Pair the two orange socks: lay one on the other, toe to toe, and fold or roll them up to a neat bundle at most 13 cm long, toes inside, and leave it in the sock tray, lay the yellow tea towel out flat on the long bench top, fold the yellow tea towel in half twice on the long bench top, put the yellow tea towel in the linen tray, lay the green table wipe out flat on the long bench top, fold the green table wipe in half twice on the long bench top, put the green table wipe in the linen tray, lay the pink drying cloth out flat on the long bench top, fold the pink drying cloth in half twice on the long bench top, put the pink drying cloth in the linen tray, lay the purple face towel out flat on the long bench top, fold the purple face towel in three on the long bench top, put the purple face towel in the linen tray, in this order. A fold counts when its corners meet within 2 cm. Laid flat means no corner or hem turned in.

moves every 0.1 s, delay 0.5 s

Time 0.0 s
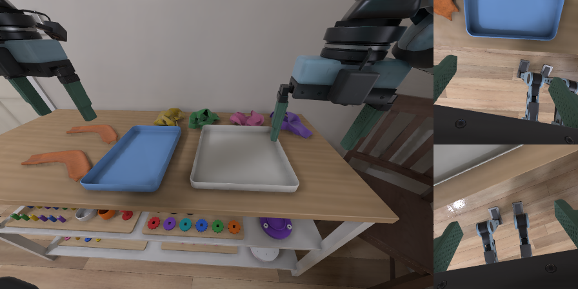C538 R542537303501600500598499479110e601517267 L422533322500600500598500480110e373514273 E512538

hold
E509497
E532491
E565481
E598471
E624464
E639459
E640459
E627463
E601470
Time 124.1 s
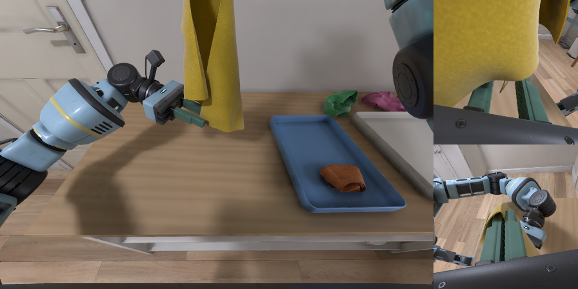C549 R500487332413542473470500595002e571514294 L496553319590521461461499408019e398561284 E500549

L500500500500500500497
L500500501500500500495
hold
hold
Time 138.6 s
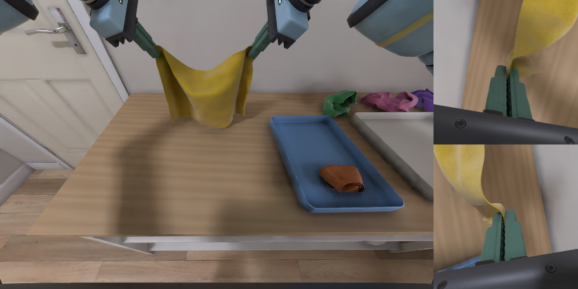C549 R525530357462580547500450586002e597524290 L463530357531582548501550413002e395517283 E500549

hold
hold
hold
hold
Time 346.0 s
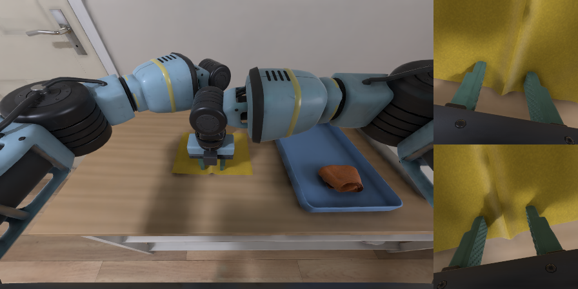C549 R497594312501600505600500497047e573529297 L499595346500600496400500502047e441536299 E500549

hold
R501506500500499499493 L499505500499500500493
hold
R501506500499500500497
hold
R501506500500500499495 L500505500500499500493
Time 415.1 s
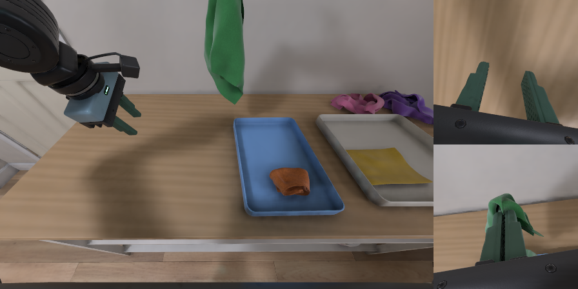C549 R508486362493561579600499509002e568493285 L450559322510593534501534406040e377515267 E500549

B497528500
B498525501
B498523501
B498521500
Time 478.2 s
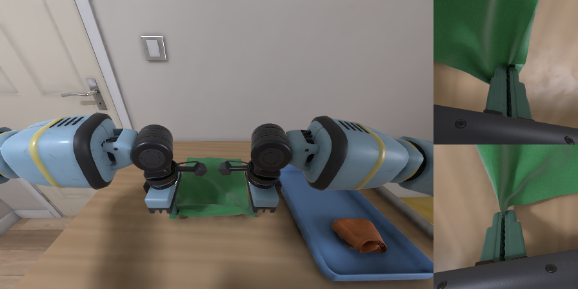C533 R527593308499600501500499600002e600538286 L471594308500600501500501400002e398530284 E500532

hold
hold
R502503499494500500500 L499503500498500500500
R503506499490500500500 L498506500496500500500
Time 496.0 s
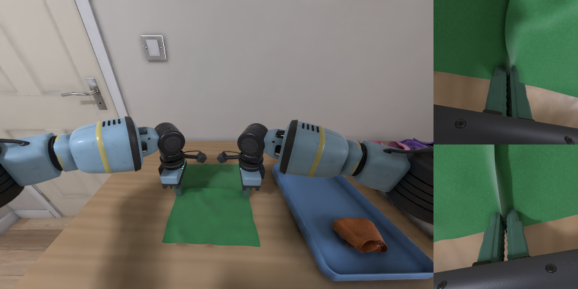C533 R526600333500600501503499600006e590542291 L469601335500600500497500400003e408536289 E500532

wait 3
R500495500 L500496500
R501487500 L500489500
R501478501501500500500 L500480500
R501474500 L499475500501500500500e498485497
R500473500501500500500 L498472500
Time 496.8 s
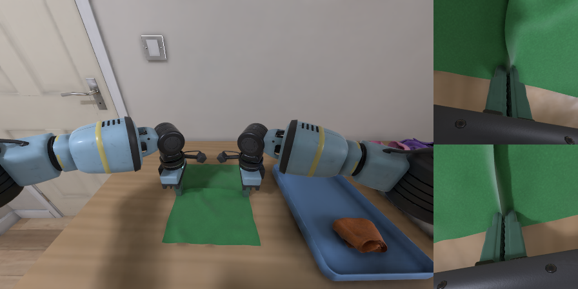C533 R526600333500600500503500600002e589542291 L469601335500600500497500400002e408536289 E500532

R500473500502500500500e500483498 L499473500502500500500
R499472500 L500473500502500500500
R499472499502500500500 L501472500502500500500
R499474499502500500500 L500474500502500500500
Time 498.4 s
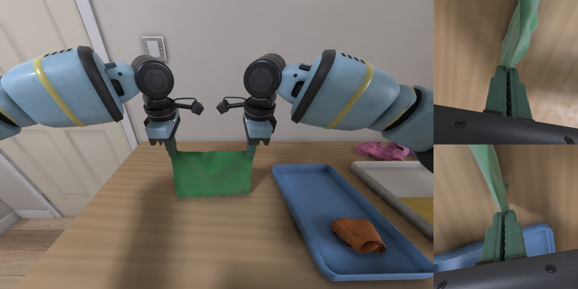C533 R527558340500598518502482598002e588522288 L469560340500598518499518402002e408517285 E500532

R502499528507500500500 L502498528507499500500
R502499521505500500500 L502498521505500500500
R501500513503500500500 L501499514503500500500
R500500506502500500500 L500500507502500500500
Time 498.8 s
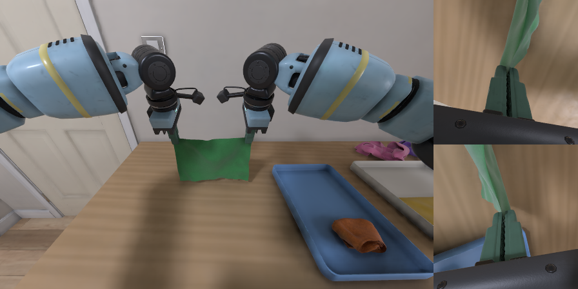C533 R527556352500595530501470595002e584521289 L469557352500595530499530405002e412516286 E500532

hold
hold
hold
hold
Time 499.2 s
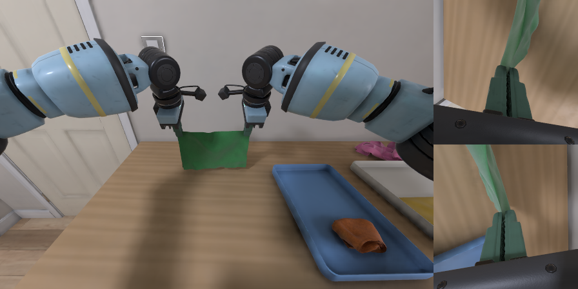C533 R527555361500593537500463593002e581522290 L470556361500593537500537407002e416517287 E500532

hold
hold
hold
hold
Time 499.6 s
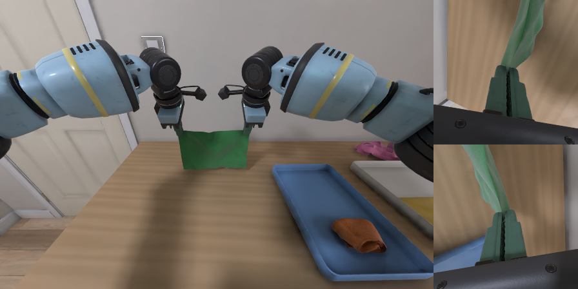C533 R527555362500593538500462593002e581522290 L470556362500593538500538407002e416518288 E500532

R500505497 L500505497e497498498
R500510493 L500511493
R500514489e511503498 L500514490
R499515485 L500515487
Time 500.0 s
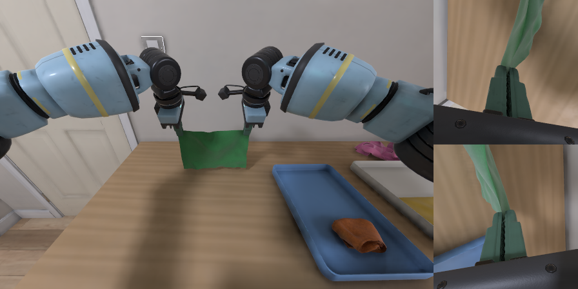C533 R527555361500593538500462593002e581522290 L470556362500593538500538407002e416518288 E500532

R499514482 L500514483
R500513481 L500512481
R500512481 L500512480
R500511480 L500512480
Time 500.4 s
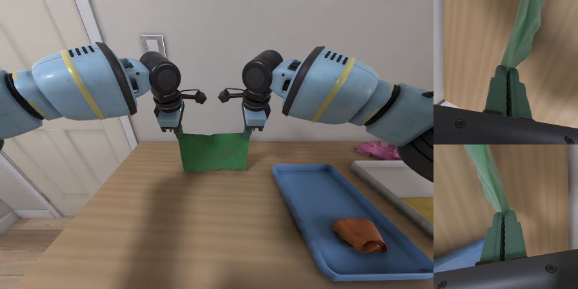C533 R527559359500593538500462593002e584522289 L470560359500593538500538407002e413517287 E500532

R500511480 L500512480
R500512480 L501512481e491500496
R501514481 L500514482
R501514483 L500514482
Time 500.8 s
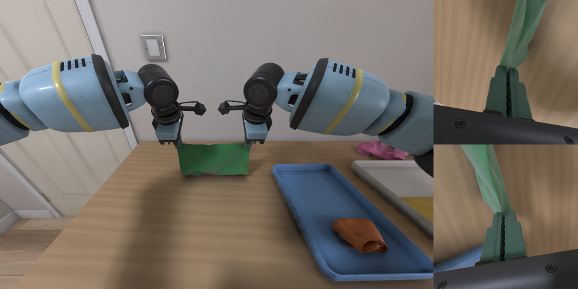C533 R527565350500592538500462592002e590524288 L470566350500592538500538408002e408519285 E500532

R501515484e508502497 L499515483
R500515484 L500514484
R500515483 L500515484
R500515483 L500515483
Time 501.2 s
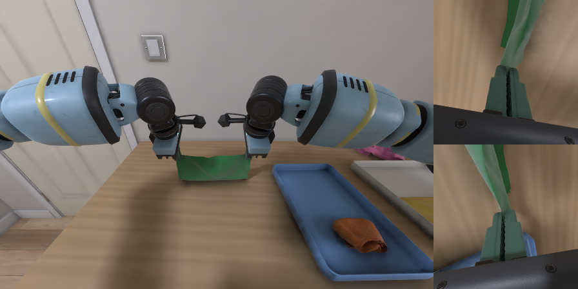C533 R527571341500593538500462593002e595527287 L470572342500593538500538407002e403520284 E500532

R500516484 L500516483
R499516484 L500515483e495502498
R500515483 L499515484
R500514483 L499514483
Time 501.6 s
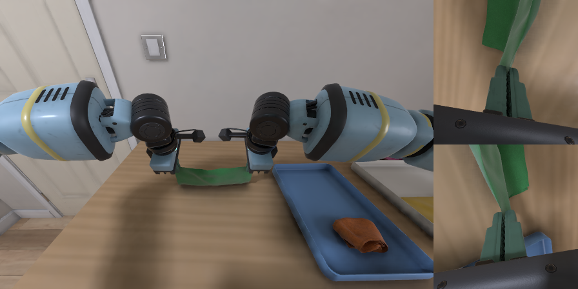C533 R528576335500593538500462593002e598528286 L470577335500593538500538407002e400522282 E500532

R501515483 L500515482
R501514483 L501514482
R501514483 L500514482
R500514483 L499514482
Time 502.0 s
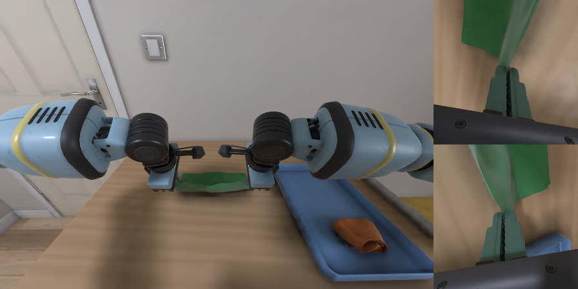C533 R527583328500593538500462593002e600531285 L470584328500593538500538407002e398524282 E500532

R500514482 L500513482
R500513482 L501512482e499502500
R500513482 L501511481
R499512482 L500511481
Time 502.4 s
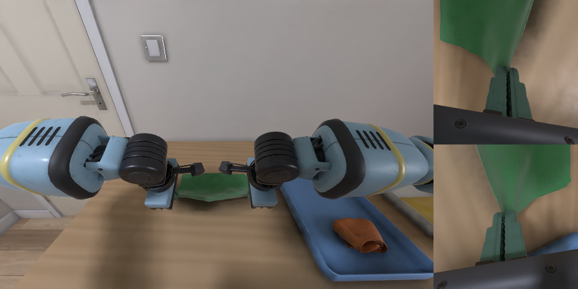C533 R528589320500593538500462593002e602534285 L470590320500593538500538407002e396527281 E500532

R499509485e499501500 L500509486
R499505490 L500506491
R500503495
L500501498
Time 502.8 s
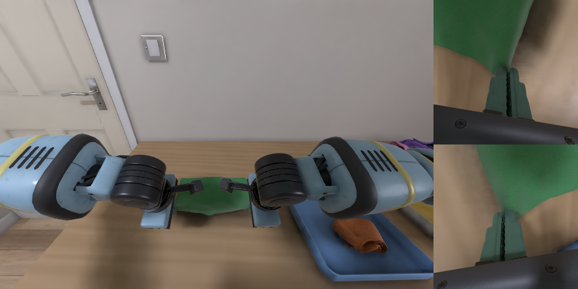C533 R528596311500593538500462593002e603537285 L470596311500593538500538407002e395528281 E500532

hold
L500500500
R500499500500500500515 L500500500500500500514
R500499498500500500510 L499500498500500500510
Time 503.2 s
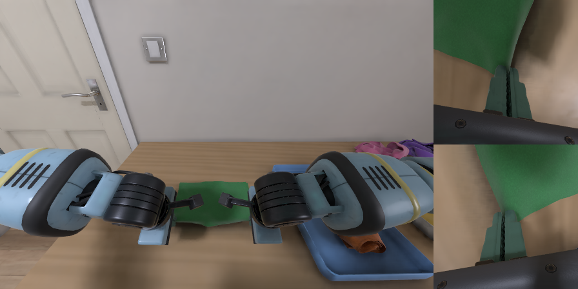C533 R527599308500593538500462593002e603538285 L470599308500593538500538407002e395530282 E500532

R500499496500500500524 L499500496500500500517
R501498495 L499499495
R503497496 L497498496
R508497496 L491497497
R513497497 L486497498
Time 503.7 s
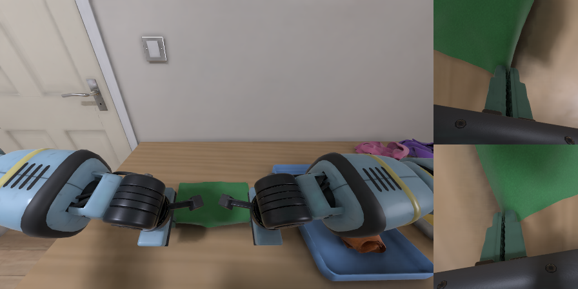C533 R527598308500593538500462593009e603538285 L470599308500593538500538407016e395530282 E500532

R517495498 L483496499
R517493500500500500505 L482494500499500500505
R513488500498502501500 L486489505497503499500
R509483501495505502509 L489484510495506499510
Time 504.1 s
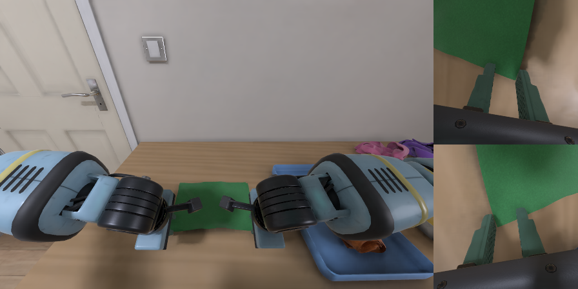C533 R528598306500593538500462593026e605538284 L469598306500593538500538407026e393530280 E500532

R507478501492508503500 L490481515492509499500
R508477500490510503507 L490479518490511498507
R506481499490511504500 L492483519490512498500
R504486499491511504504e503493497 L494487518491513499504
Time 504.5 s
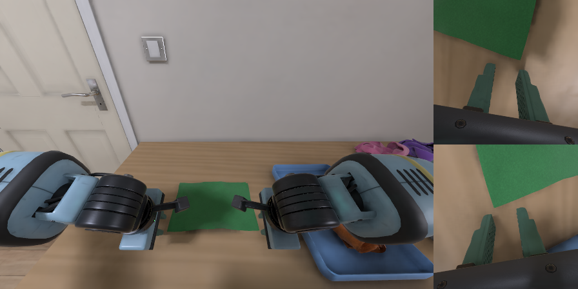C533 R535595305500593537501463593031e612537280 L462596306500593537499537407031e385530275 E500532

R504490499493513504500 L496491518492514500500e507496505
R503493499495514504503 L497492519493515501504
R502495499495515504500 L499493518494515501500
R502496499495515504506 L499495517494515501505
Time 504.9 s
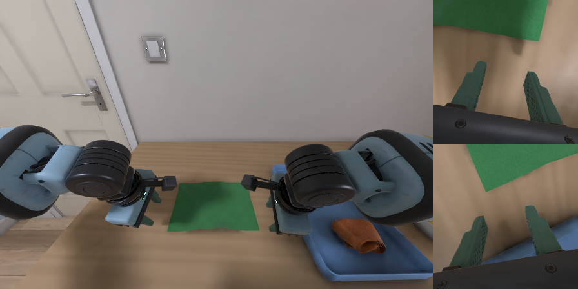C533 R539585305499597524516476596047e614533277 L457587314508597523485523404047e382528271 E500532

R501496499495514504500 L499496517494515501500
R500497499495514504500 L499497516494515500500
R500499499497511503500 L499499513496511500500
R501500499498507501500 L499501509497507501500
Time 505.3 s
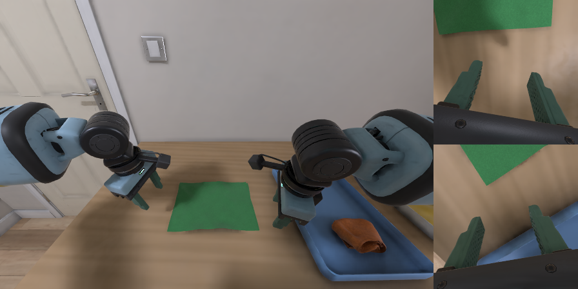C533 R540582305497599517534485593054e615532276 L455584321510599511466514407055e385527274 E500532

L500500504499504501500
R500500500499501500500
L500500500
hold
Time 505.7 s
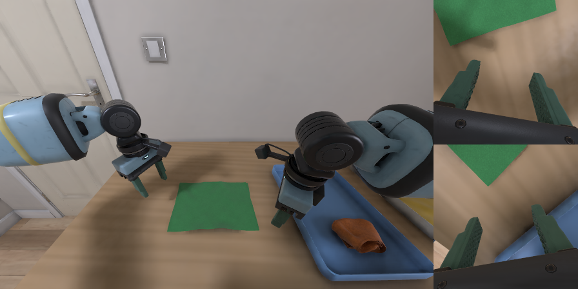C533 R540580304494599510554494584060e616532276 L455582328511599499447505415060e391528279 E500532

R498500499500501500500 L503500501
R488500498500504500500 L514500508500504500500
R478500497500508501500e483493512 L526500516500509501500e529498517
R472501498499511501500 L531501521500511501500
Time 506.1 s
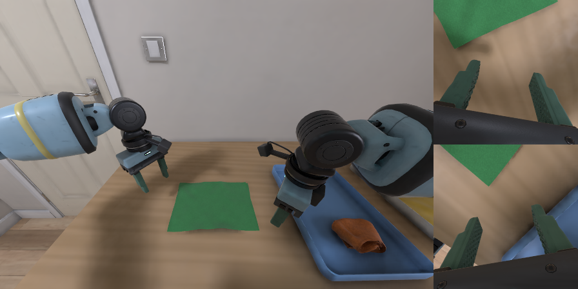C533 R540580304494599509557496582060e616532276 L455582329510599497443504418060e392528280 E500532

R471501498499512501500 L532500521500512501500
R470501497499513500500 L532501520500512501500
R470501498499513500500 L533502520500513501500
R470503498499514501500 L533503518500515501500e544502512
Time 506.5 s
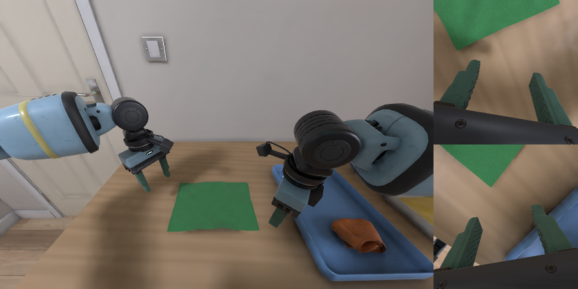C533 R535580303494599509562496578060e612531279 L461582333509599496437503422060e399528283 E500532

R471505499499516501500e472496511 L532503515500516501500
R473505499499517501500 L529502510501516501500
R476505501499516500500 L525502504501516501500
R479507504499516500500 L522505499501516501500
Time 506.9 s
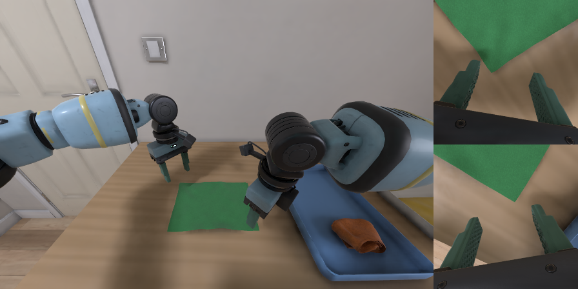C533 R524581302496600509575498567060e600529285 L473582341507600495426502433060e416530291 E500532

R481509507499516500500 L520508496501517500500
R482511510499517500500 L517511494502517500500
R483513511499517500500 L515513493502516500500e508503501
R486515510500516500500 L513516493501516500500
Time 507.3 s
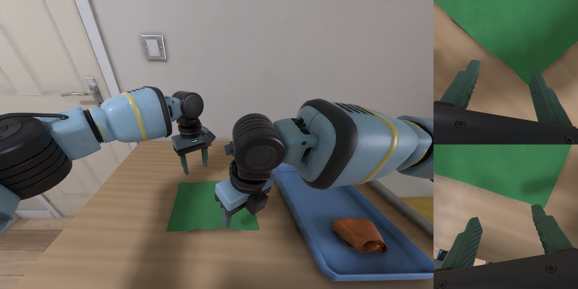C533 R510582302497600508590499544060e588527289 L487583346504600493411500455060e433530294 E500532

R491518509500515500500 L510519495501516500500
R495526505499512500500 L506526497501512500500
R496529502499507500500 L502529499501507500500
R498523501500503500500 L500523501
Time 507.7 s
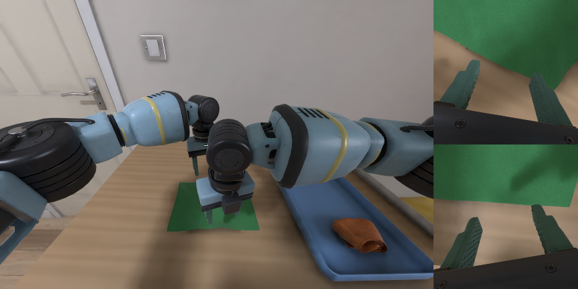C533 R503586305499600506597499523060e579529292 L494587344502600494403500476060e438532294 E500532

R500513501 L499514501500501500500
R501507500 L500508501
R501505500 L500506500
R500504500
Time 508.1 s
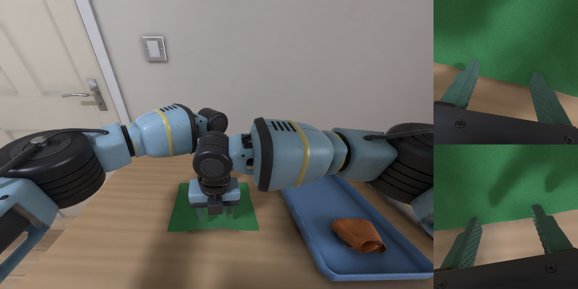C533 R499598308501600505600499503060e575536294 L498598342500600495400500497060e440539295 E500532

Re499498500
R500504500500500500493 L500506500499500500494
hold
hold
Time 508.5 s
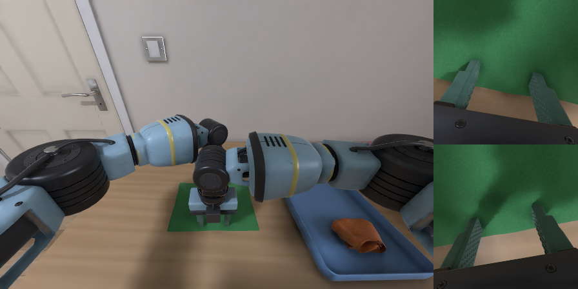C533 R499601309501600506600499502060e575538294 L498602343500600496400500498060e440541295 E500532

L500506500499500500497
hold
hold
R501504500499500500493 L500506500500500500495
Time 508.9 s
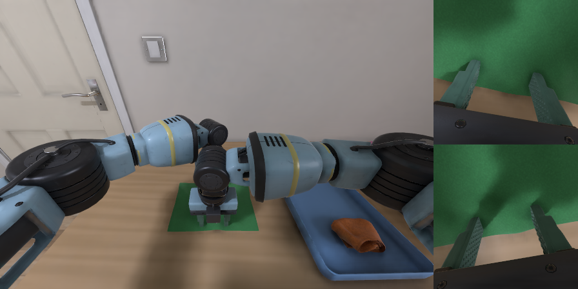C533 R498601309500600506600500502053e575537294 L498602343500600496400500498054e440541295 E500532

hold
hold
hold
R500504501500499500493 L500506500499500500493
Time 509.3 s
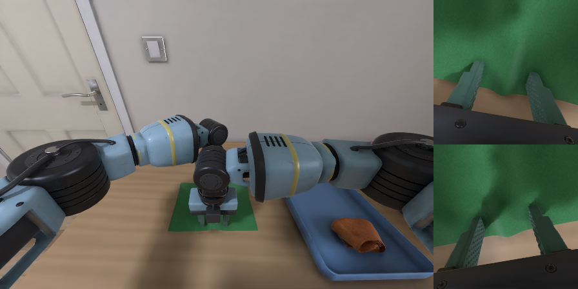C533 R498601309500600506600500502053e575537294 L498602343500600495400500498052e440541295 E500532

hold
hold
hold
R500504500500500500493 L499507500499499500493
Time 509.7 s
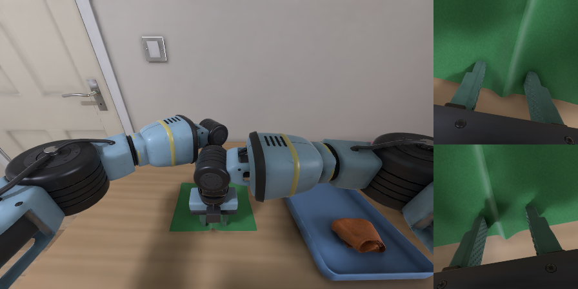C533 R499601309500600505600500502047e575537294 L498602343501600496400500498047e440541295 E500532

hold
hold
L500506500499500501497
hold
hold
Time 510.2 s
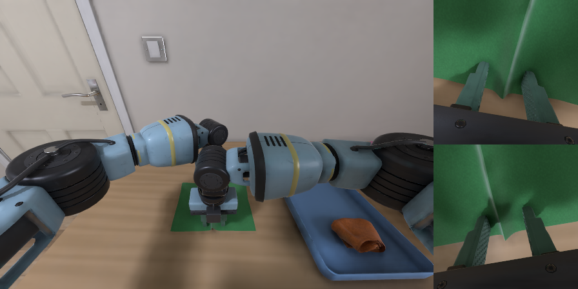C533 R499601309500600505600500502034e575537294 L498602343501600496400501498035e440541295 E500532

R500504500500500500493 L499507500499500500496
hold
L499506500499500500497
hold
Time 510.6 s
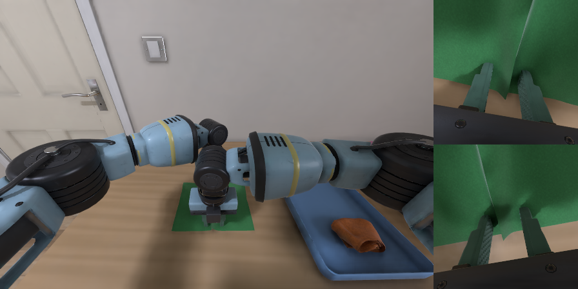C533 R498601309500600506600500502033e575537294 L498602343500600496400500498031e441541295 E500532

R501504500499500500494 L499507500499500500495
Le500499500
R500504501500500500497
hold
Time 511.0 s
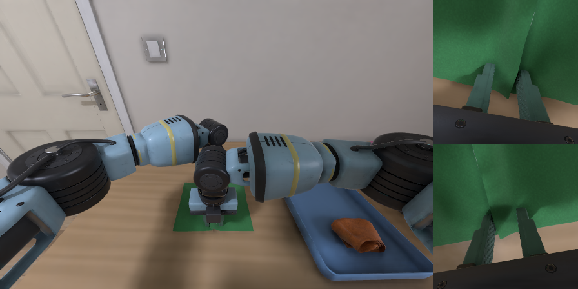C533 R498601309500600506600500502026e575537294 L498602343501600496400500498025e440541295 E500532

R500504500500499499495 L499507500499500501492
hold
R500504500499500500494 L498507500500499501494
hold
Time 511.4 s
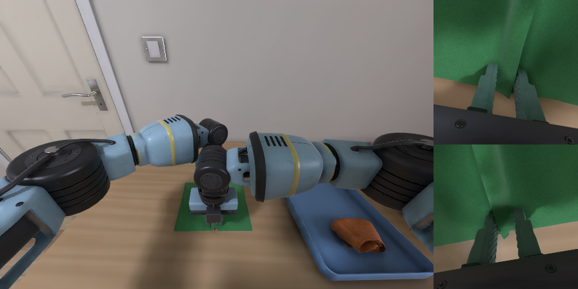C533 R499601309500600505600500502018e575537294 L498601343501600496400501498021e440539295 E500532

L498507500499500500500
hold
hold
hold
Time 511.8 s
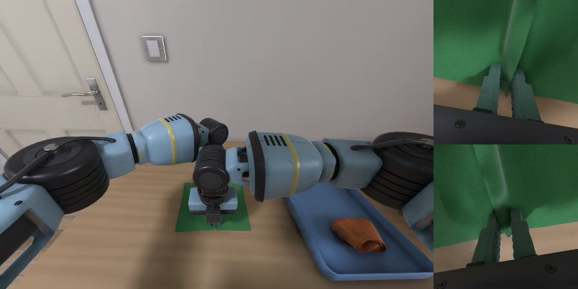C533 R498601309501600506600499502008e574537294 L498601343501600496400501498009e440539295 E500532

hold
hold
hold
hold
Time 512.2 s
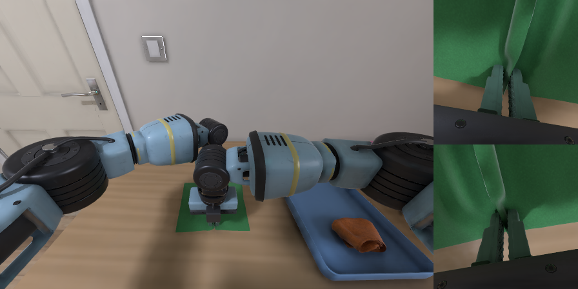C533 R498601309501600506600499502007e575537294 L498601343501600496400501498009e440539295 E500532

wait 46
R501497500 L499499500
R501489500 L499491499
R500479500500500500495 L500480500500500500495
R499472499 L500471500
R500470498e500480497 L500469500
R500471499 L500471500
R500471500 L500472500
R500471500500499500500 L499472500500499500500
R501472500500497499500 L499473501500497500500e503484498
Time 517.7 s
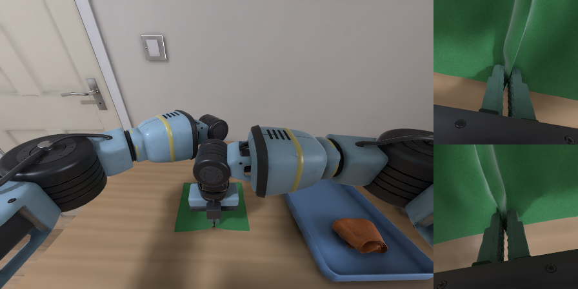C533 R499592309501600505600499502003e575533293 L498593342501600495400501498003e440536295 E500532

R502475501501494498500 L498475503499494499500
R505478504501490497500 L496478505499490497500
R508481507501487496500 L493481507500487496500
R509487509501486496500 L491486507500486496500
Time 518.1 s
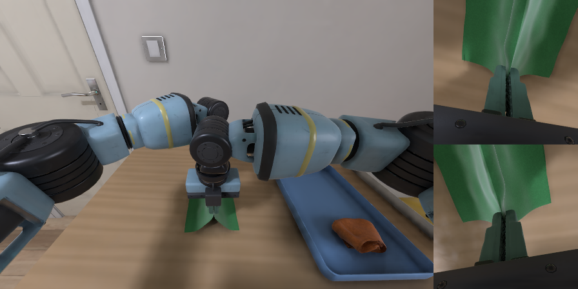C533 R499580308500600506600499502003e575526292 L498581343501600495400501497003e440530294 E500532

R509492510502486496500 L491491506500486496500
R509496510502487496500 L491495505501486496500
R508498509502487497500e503495498 L491498503502487496500
R507500509503486497500 L492499502502487496500e481496498
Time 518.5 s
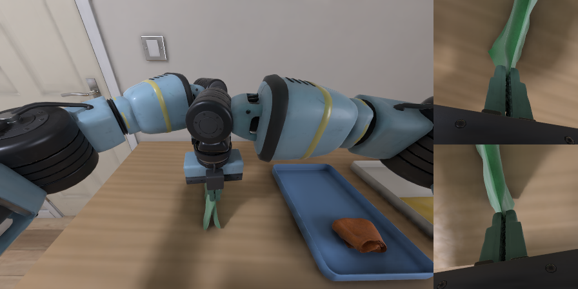C533 R501570310504600507599495516003e575521291 L496571344505600495401504484003e440525293 E500532

R507500510503486497500 L492500502501486497500
R508500510502487497500 L493500501501486497500
R508500510502487497500 L493500502502487496500
R507500510503486497500 L492500501502487496500
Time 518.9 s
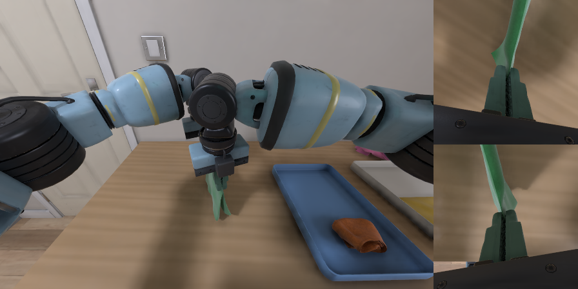C533 R504567313507599510594490533003e576519290 L493568346511599497406509466003e433524292 E500532

R507499511503486496500 L493500501502486496500
R506499511502486496500 L494500501502486497500
R506499511502486497500 L494500501502487497500
R505500511503487498500 L495500501502487497500
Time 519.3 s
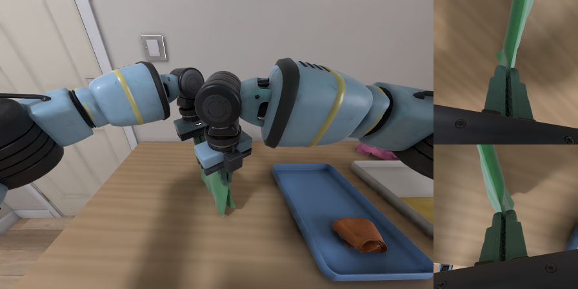C533 R508567318508598516583484553003e578519290 L489568347517599504417516447003e426523291 E500532

R505500511503487498500 L496499502502486497500e489496496
R505500511503486497500 L496500502502486498500
R504500512503486498500 L496500501503487498500
R503501513504486499500 L496502500503487498500
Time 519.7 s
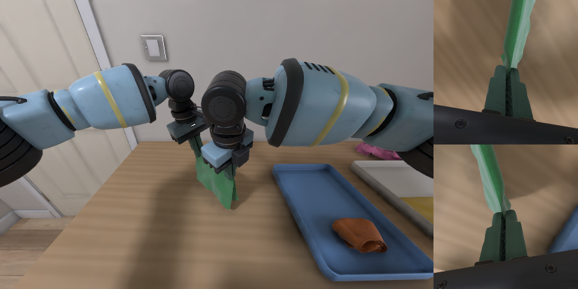C533 R511567322510597521571479567003e580520290 L487568347520598509429521433003e419523290 E500532

R503500513504486499500 L496500500503486499500
R503500513503486499500 L497501500503486499500e494494496
R504500513503487499500 L497501499504486499500
R504501513504487499500 L497501498504486499500
